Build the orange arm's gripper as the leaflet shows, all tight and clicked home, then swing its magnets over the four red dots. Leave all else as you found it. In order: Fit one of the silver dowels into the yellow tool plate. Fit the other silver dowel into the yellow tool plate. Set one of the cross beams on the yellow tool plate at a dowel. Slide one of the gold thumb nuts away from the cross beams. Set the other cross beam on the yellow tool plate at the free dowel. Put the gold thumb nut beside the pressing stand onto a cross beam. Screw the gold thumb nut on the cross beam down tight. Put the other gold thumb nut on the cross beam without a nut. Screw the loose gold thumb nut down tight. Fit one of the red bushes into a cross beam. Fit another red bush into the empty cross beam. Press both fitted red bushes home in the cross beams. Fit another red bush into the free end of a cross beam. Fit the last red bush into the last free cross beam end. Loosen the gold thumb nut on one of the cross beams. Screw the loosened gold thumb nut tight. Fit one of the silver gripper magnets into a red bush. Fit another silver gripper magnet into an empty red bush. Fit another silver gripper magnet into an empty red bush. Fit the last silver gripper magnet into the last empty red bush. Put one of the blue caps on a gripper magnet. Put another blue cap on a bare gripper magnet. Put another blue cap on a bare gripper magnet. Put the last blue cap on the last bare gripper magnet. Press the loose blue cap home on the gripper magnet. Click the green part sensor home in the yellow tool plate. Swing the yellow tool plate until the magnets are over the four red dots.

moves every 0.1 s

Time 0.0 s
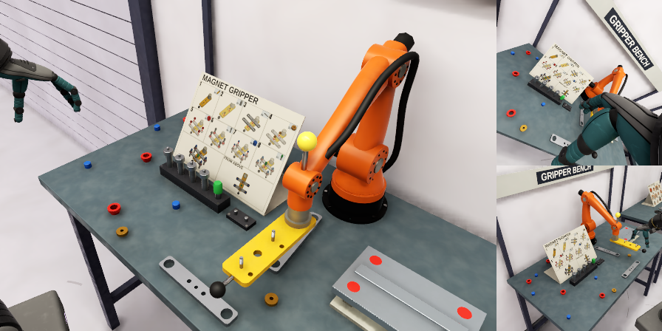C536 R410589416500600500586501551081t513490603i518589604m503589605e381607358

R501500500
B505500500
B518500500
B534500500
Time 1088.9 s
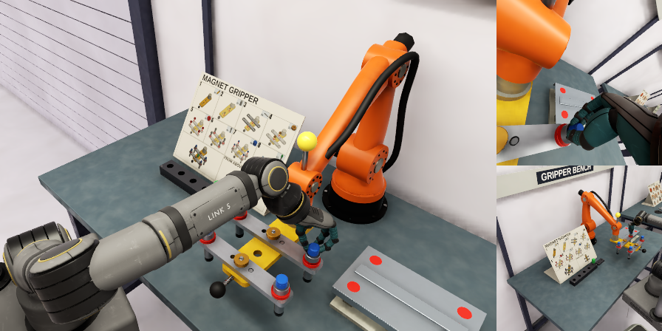C536 R537646386500600499600500509010t513527604i518545604m504553604e450604333

R500503500t503519492i499495498
hold
hold
hold
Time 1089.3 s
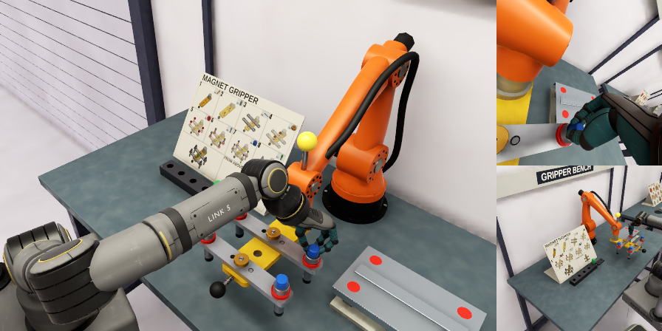C536 R537646386500600499600500509009t514527603i518546604m504553604e450604333

hold
hold
R500499499
R500500499
R499501499
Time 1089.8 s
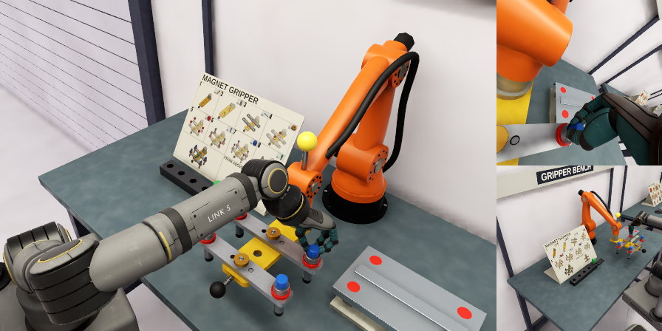C536 R537646386500600499600500509009t514527603i518546604m504553604e450604333

R499503499
R499503499e501504497
R500504499
R500505499
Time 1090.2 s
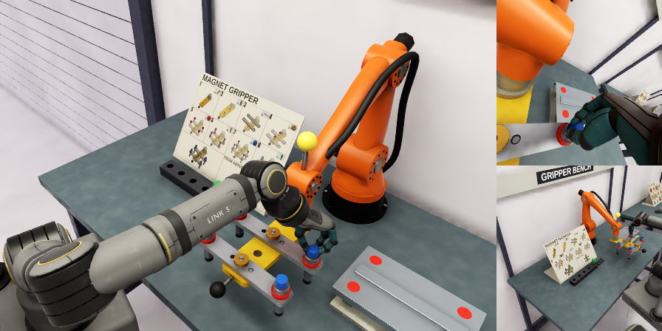C536 R537647386500600499600500509009t514528603i518547605m504553604e450605332

R500506499
R500507499t500518493
R500507498
R500508498
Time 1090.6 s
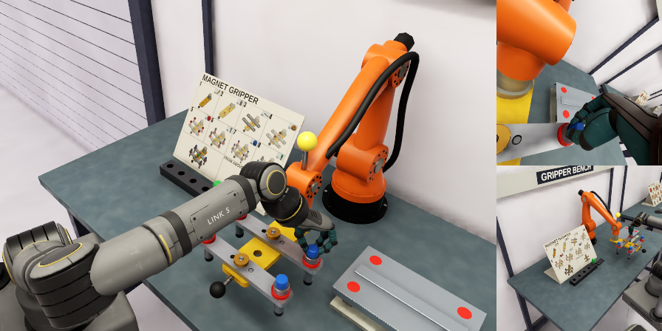C536 R537647387501600499600499509009t514528603i518546604m504552604e450605332

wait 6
R500506497t499509497i500497499m500494498
R500504497t500501500i500499500m500499500
R501502498t500499500i500501500m500501500
R501499498t500497500i500503500m500503500
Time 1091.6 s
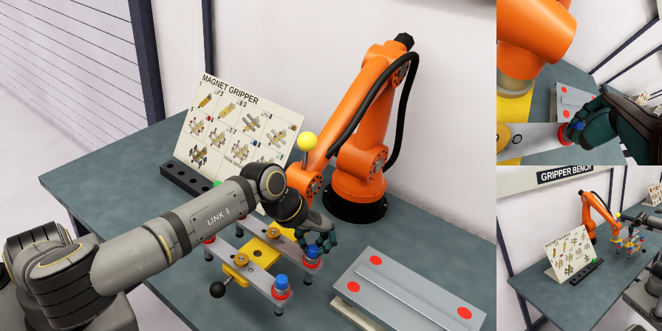C536 R537648386500600499600500509008t515528603i518546604m504552604e450605332

Rt500496500i500504500m500503500
Rt500496500i500505500m500503500
Rt499491501i500515501m500509501
Ri500517501
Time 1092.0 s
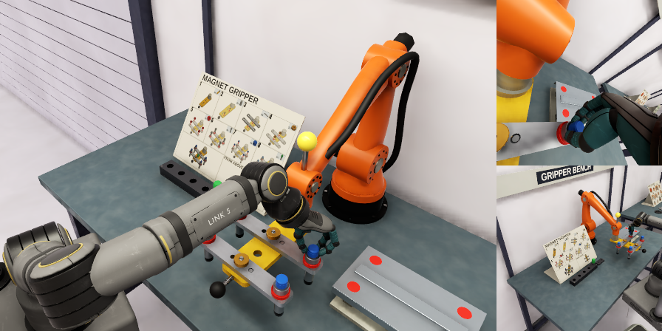C536 R537647386500600499600500509016t515524603i518550604m504555604e450605332

Rt498493501i499517500m499506501
Ri500505500
R500500501i500499500
hold
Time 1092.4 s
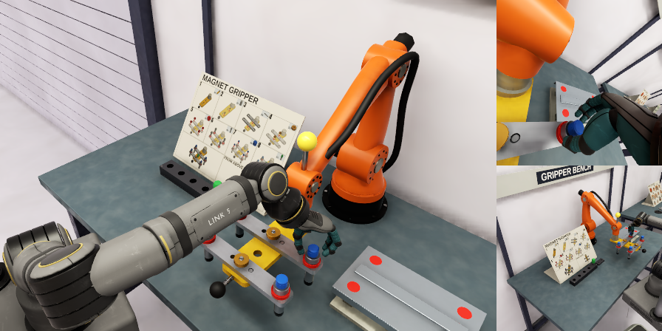C536 R537647386500600499600500509035t513516604i518565605m503562605e450605332

Rt500506500i500497500m500496500
R501500500t500505500i500496500
Rt500505500i500496500
Rt500504500i500496500m500496500
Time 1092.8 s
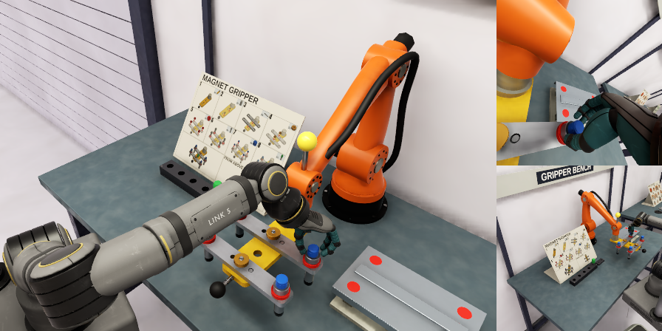C536 R537647386500600499600500509027t513521604i518561605m503559605e450605332

R501500500t500504500i500496500m500496500
Rt500504500i500496500
Rt500499500i500496500m500496500
Ri500496501m500496501
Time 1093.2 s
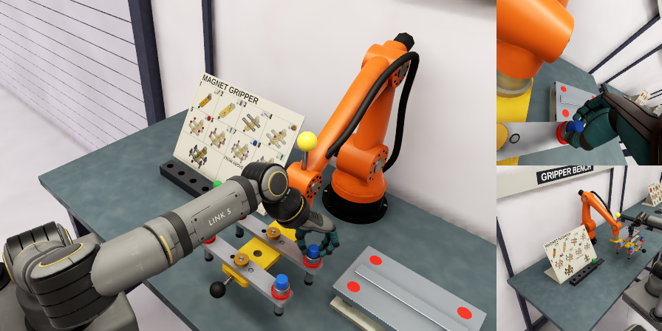C536 R537647386500600499600500509020t513523605i518556605m503555605e450605332

Ri500496501m500501501
Ri500495500
Ri500493500m500502500
Rt500501500i500496500m500499500
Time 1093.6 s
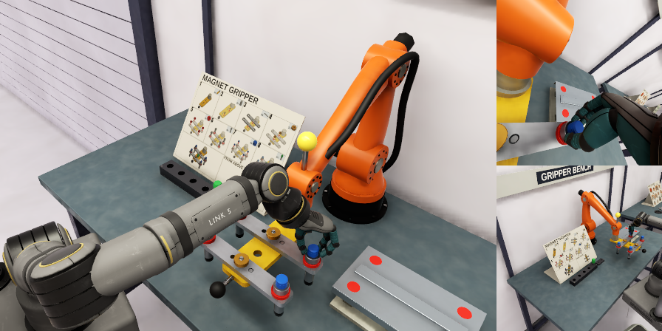C536 R538647386500600499600500509020t513521605i518552606m503556606e450605332

Rt500508499i500495498m500496499
Rt501514496i499491496m500494498
Rt502521493i499487494m500493497
R500499500t503527489i499482492m501490496
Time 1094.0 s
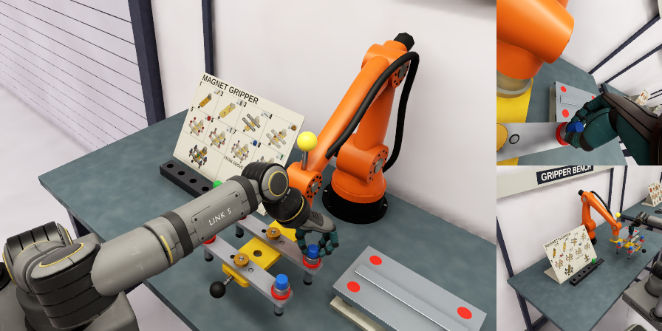C536 R537647386500600499600500509015t513524604i518550605m503554605e450605332

Rt502524491i499484493m501491496
R500499499t501520493i498485494m500495498
Rt500516494i497492496m500493497
Rt501517494i498491496
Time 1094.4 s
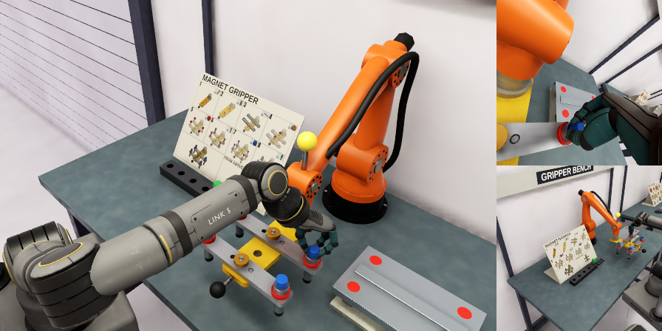C536 R537647386500600499600500509010t513527604i518546604m503553605e450605332

R500500499t502520492i499489495m501491496
Rt502522490i498488494
Rt502524489i498487494m501490495
Rt502525489i498485493m501488495
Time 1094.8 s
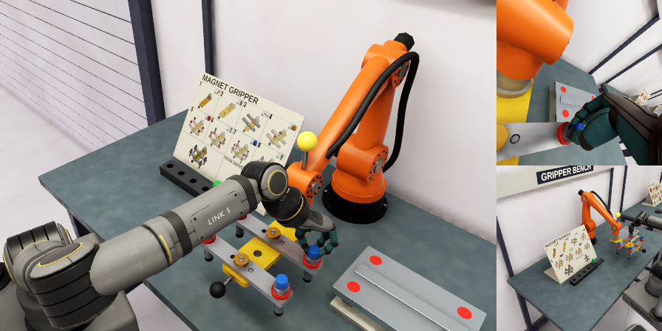C536 R537647386500600499600500509008t514529603i517546604m503553605e450605332

Rt501523490i500485494m501487495
Rt499517493m501488495
Rt499519491i499488495m501490496
R500502499m501490496
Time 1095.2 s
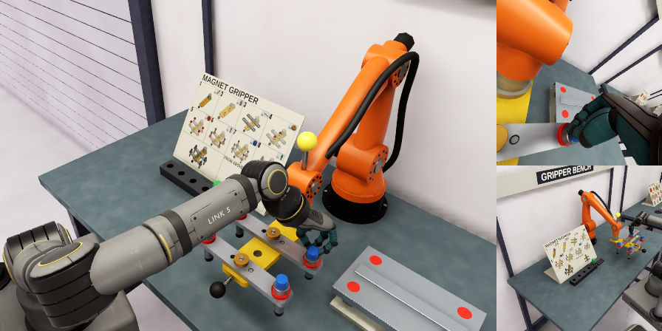C536 R537647386500600499600500509000t517534602i517541603m503550604e450605332

Rt500521490i499488494m501489496
R500504499
R500505499
R500506499t499522489i498487493m500489495
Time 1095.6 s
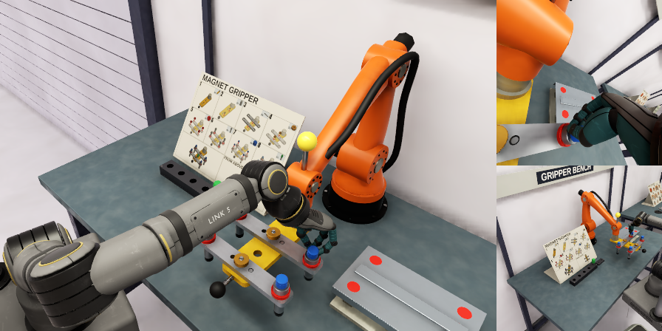C536 R537647386500600499600500509000t518534602i518541603m504550604e450605332

R500507499
R500508498
R499509498m501489496
R499509497
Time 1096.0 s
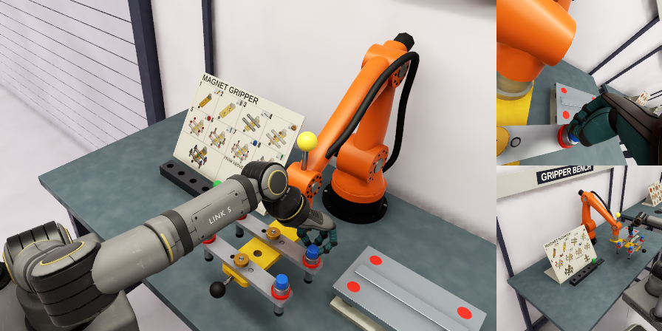C536 R538647387501600499600499509000t518535602i518541603m503549604e450605332

hold
R499508496
hold
hold
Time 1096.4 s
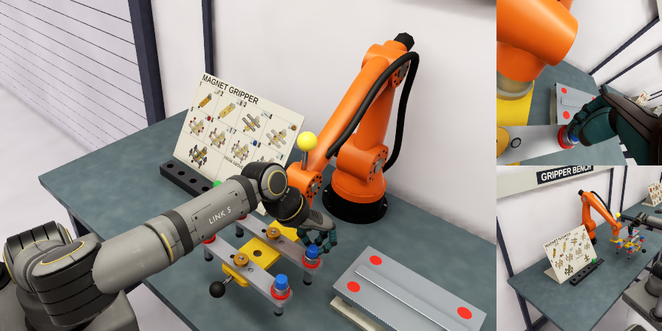C536 R538648387501600499600499509000t519535602i518541603m504549604e450605332

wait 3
R499506495t499511496i499493497m500495499
R499505495t499500500i500499500m500499500
R499502495t500499500i500501500m500501500
R499500495t500498500i500502500m500502500
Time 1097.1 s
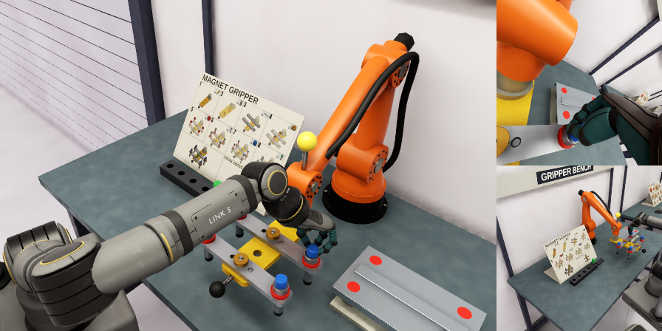C536 R538648387501600499600499509000t519534603i518542604m504550604e450605332

R499499496t499498500i500503500m500502500
R499498497t499497500i500503500m500502500
Rt497490501i501514501m500509500
R500498498t494482501i500523501m500515500
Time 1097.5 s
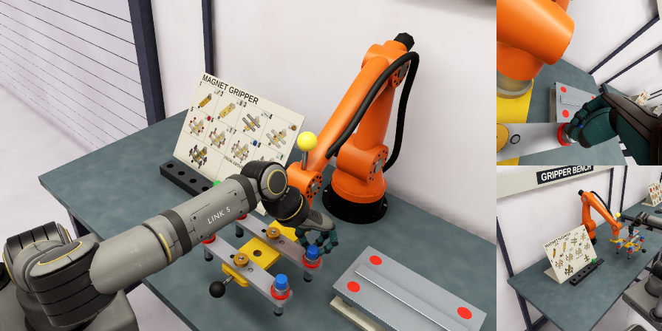C536 R537647386500600499600500509005t519531602i518544603m504553604e450605332

Rt493480501i499525500m500514500
Rt494486501i499513501m500506501
Rt498496501i499501501m500499501
R500500501t500502501
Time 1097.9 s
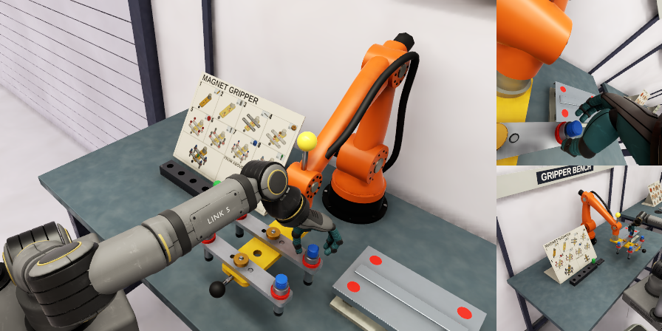C536 R537647386500600499600500509043t513512604i518568605m503566605e450605332

Ri500496500
Rt500502500
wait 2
R500498500
R500495500
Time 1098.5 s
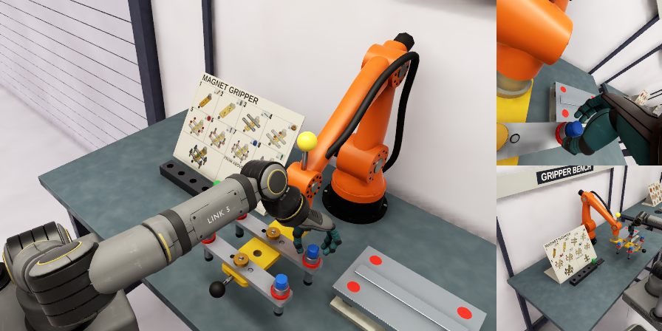C536 R537647386500600499600500509036t513515604i518564605m504564605e450604332

R500492500
R500489501
R500490501
R500491501
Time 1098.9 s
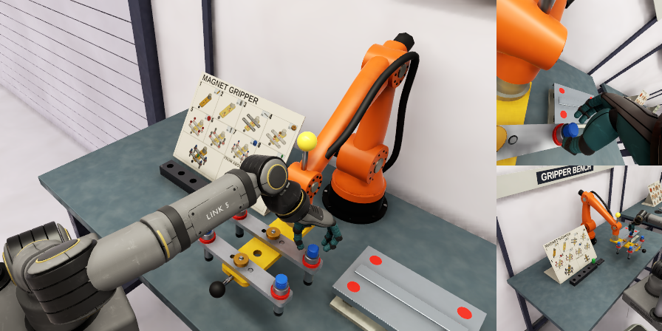C536 R537643386500600499600500509036t513515604i518564605m504564605e449604333

R501494501
R501495500
hold
R500498500
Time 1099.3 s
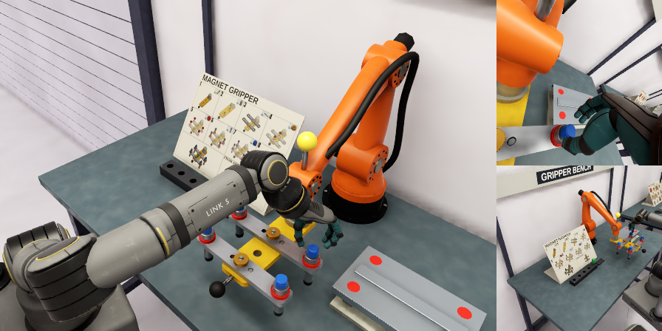C536 R537642386500600499600500509036t513515604i518564605m504564605e449603333

hold
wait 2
R501500500500500499500t500505500i500496500m500495500
R500500500500500498500
R500499499500500496500i500496500
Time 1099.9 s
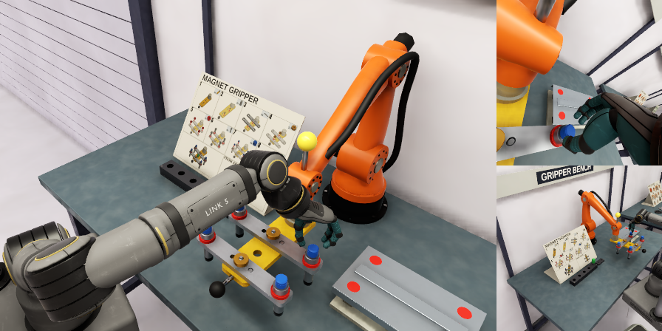C536 R537642386500600499600500509033t513517605i518562605m504562605e449603333

R500499499501499494500t500506499i500496500m500498499
R500500499501500493500t500501500i500499500m500499500
R500500499501500492500t500506499i500497500m500497500e492502492
R499501499500500492500t500498500i500501500m500500501
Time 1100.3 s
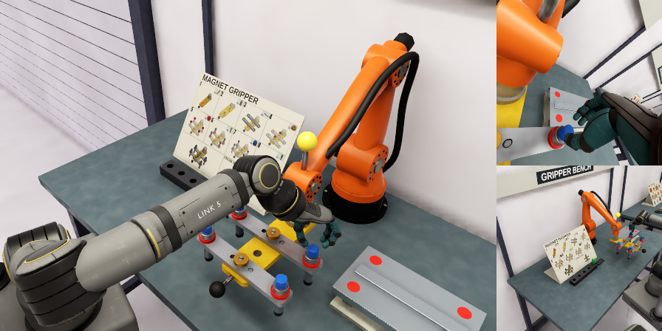C536 R537641386507600500599493509024t513521604i518558605m504558605e447603331

R499501500501500492500m500501500
R500500500501500492500i500501500
R500500500501500493500
R500501500500500493500
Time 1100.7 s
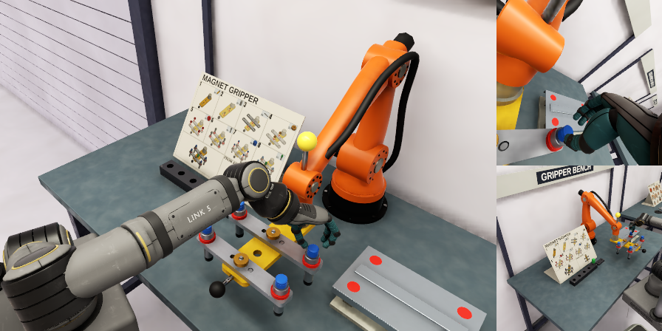C536 R537642385516599501598484509026t513520604i518559605m504559605e444603329

R499502501500499494500
R500505501
R500507501
R501509501
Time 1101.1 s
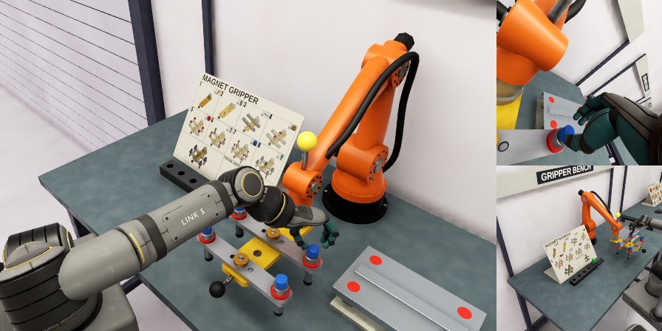C536 R537643385522597501597478509026t513520604i518559605m504559605e442602328

R501509501
R500508500
R500507500
R500505499
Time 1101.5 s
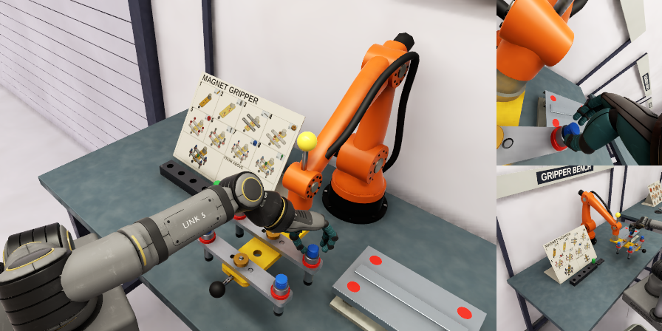C536 R537646385522597501597478509026t513520604i518559605m504559605e442603328

hold
R501502500
hold
hold
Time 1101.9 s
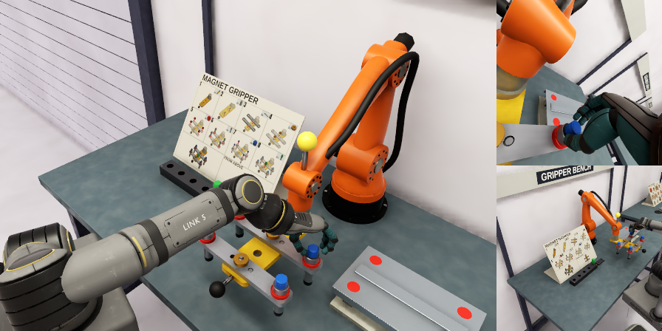C536 R537647385522597501597478510026t513520604i518559605m504559605e443603328

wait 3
R500500501
R501501501
hold
R501502501
R501503500
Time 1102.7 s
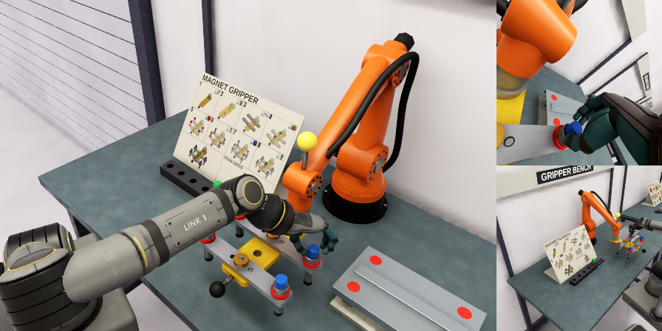C536 R538647385522597501597478510027t513520604i518559605m504559605e443603328

R501504500
R501504500
R501504500t500500501
R501505500
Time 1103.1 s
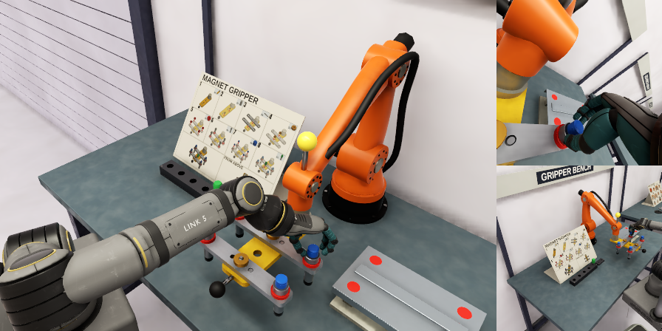C536 R537648385522597501597478510027t513520604i518559605m504559605e443603328

Rt500501501
hold
hold
R501501500t500503499
Rt500504499
